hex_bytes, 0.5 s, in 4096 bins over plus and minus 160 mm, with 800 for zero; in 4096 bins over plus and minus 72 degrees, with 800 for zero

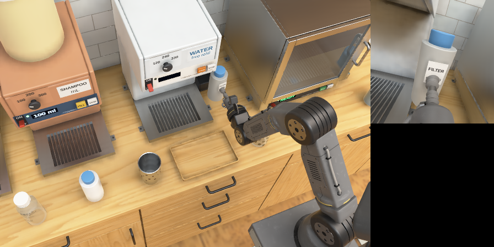R 177 1159 836, -41 0 91, 81 -47 36, 0. Base. Camera 1319, 3 86 51, 100 -4 0

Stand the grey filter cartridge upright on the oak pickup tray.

8865E84EF9178917FDFFF800800800
